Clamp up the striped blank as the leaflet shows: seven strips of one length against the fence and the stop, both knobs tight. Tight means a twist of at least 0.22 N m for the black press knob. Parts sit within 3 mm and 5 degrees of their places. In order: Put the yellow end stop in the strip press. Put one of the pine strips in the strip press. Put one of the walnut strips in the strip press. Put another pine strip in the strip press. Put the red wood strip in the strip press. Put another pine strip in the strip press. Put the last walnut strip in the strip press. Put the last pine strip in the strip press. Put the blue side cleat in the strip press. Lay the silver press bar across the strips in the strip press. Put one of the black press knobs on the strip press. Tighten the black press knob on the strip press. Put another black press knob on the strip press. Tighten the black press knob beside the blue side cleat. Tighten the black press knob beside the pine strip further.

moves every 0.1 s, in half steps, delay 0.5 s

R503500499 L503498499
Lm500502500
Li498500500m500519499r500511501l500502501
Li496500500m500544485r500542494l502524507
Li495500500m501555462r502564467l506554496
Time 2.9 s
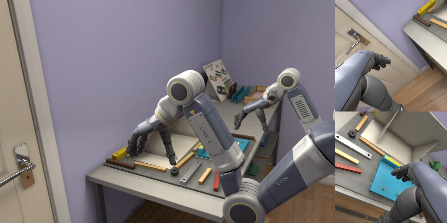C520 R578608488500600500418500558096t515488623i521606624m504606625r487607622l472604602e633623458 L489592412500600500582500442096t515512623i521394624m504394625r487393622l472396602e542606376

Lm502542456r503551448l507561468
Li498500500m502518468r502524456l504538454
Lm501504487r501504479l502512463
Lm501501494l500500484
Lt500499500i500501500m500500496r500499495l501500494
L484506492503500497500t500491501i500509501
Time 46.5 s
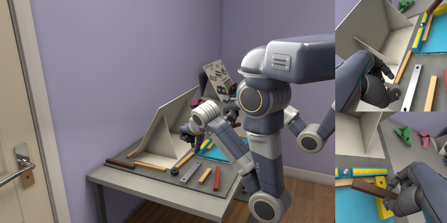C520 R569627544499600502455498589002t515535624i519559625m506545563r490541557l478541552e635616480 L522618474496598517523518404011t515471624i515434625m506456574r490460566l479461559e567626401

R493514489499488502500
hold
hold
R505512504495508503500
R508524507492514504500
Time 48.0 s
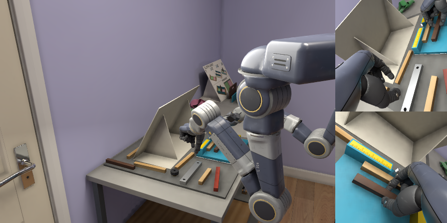C520 R559643533495600498416497554003t518534624i519559625m506545563r490543555l478542551e640619476 L522618474496598517523518404011t515471624i515434625m506456574r490460566l479461559e567626401

Rt500498500i501503500
Rt501497500i501503500
hold
Rt500498500i500502500m500500502r500499502l500499501
Rt498499500i497502500m500499506
Rr500499505l500499504
Rt498499500i497501500m500500506r500499504l501497505
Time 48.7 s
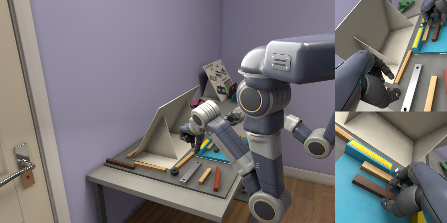C520 R559643534495600498416497554007t518531624i519562626m506545563r490543555l478542551e640619476 L522618474496598517523518404011t515471624i515434625m506456574r490460566l479461559e567626401

Rt498499500m500500506r500499507l501498506
Rm500500502
R504490495i499500500m500500502r500499504l500501503
R509474490m500500502r500500502l500500502
R519474475501496498500
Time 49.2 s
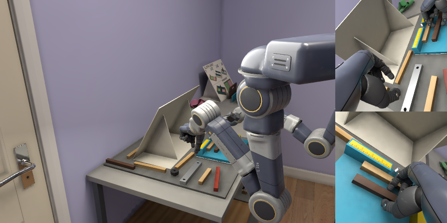C520 R559643534495600498416497554010t517529624i517565626m506544568r490541559l478541553e640619476 L522618474496598517523518404011t515471624i515434625m506456574r490460566l479461559e567626401

R530488455499490496500
R530506453497488495500
R519522468
R502526488498496499500
R485514506
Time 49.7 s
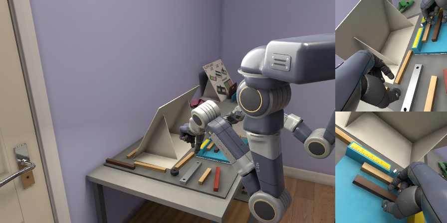C520 R560639532495600498416497554011t515528624i515565626m506543573r490540566l478539559e640619475 L522618474496598517523518404011t515471624i515434625m506456574r490460566l479461559e567626401

R476504515
R474498517
R482498511
R494498504
hold
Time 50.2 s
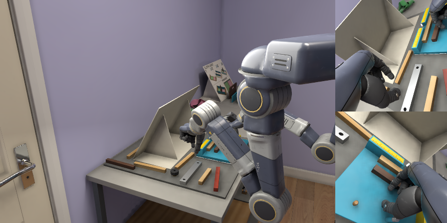C520 R564643524498600497412500547011t515528624i515565626m506543574r490540566l478539560e644622470 L522618473496598517523518404011t515471624i515434625m506456574r490460566l479461559e567626401

hold
R500500500i499502500
R503498499 L499506510498494499500t500504500i500496500
R510498495i499503500 L498516533495482496500
R513486494 L495526559493468496500
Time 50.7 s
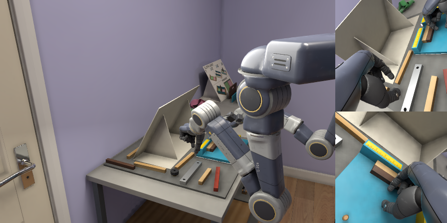C520 R559643528498600496412500547010t515528624i515564626m506543574r490540566l478539560e641620474 L522618474496598517523518404011t515471624i515434625m506456574r490460566l479461559e567626401

R508466494i500501500 L495534580491454495500
R514454496500502500500i500499500 L495540593490446492500
R533452496502506501500i500499500 L494544601490444492500
R563448493504512501500 L494542595491446495500
R594444489506518502500 L496540583492452498500
R613444489505522504500 L498538563494464498500
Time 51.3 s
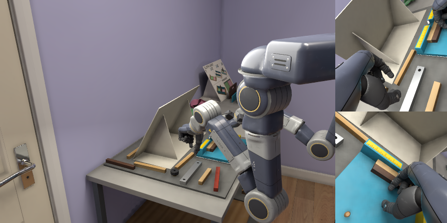C520 R561642527498600497412500547011t515528624i515566625m506544574r490540566l478539560e642620474 L521622481496599513536514408017t515475624i515431625m506456574r490460566l479461559e564626403

R618448488505524504500 L498536539497476497500
R620456487505524504500 L498528520499486497500
R622464488505524504500
R622474488506526502500 L500502500
R624486488506526502500
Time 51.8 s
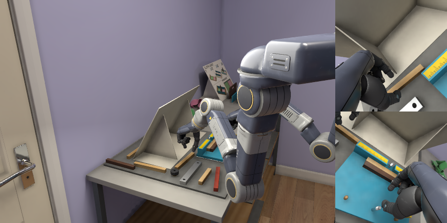C520 R574628526496600500417497555011t515528624i515565625m506544574r490540566l478539560e645622471 L519634506499600502577502436017t515475624i515431625m506456574r490460566l479461559e554625423

R625498491505526504500
R625504491505526504500
R611506490506522502500
R583506491506516502500 L501498498
R551506493504510501500
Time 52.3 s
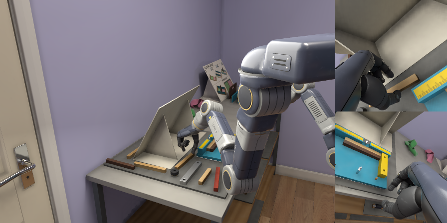C520 R607617523492599507432489573011t515528624i515565625m506544574r490540566l478539560e654626457 L519640512500600500584500446017t515475624i515431625m506456574r490460566l479461559e553624428

R520504496
hold
hold
hold
R501498498
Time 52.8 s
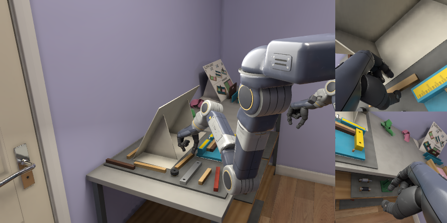C520 R637617521491598515450483585011t515528624i515565625m506544574r490540566l478539560e657626439 L519640512500600500584500446017t515475624i515431625m506456574r490460566l479461559e553624428

hold
L501498498
hold
hold
L499514497
L499532497
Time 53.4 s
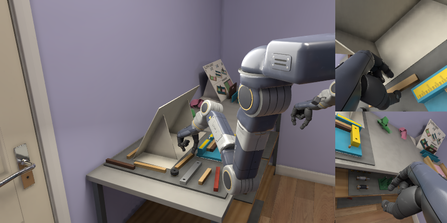C520 R640618521491598515451482586011t515528624i515565625m506544574r490540566l478539560e657626438 L519640512500600500584500446017t515475624i515431625m506456574r490460566l479461559e553624428

L499538497
L499534496
L501520496
L501506498
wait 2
Lt500497500i500503500
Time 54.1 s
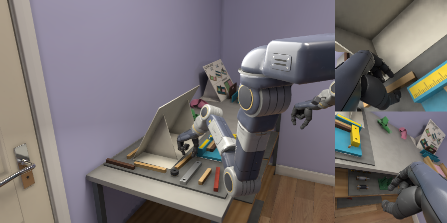C520 R640618521491598515451482586011t515528624i515565625m506544574r490540566l478539560e657626438 L518646512500600500584500446017t515475624i515431625m506456574r490460566l479461559e554624426

Li500504500
Lt500497500
L501498498t500497500i500504500
Li500504500
Lt500498500i500504500
Lt500497500i500504500
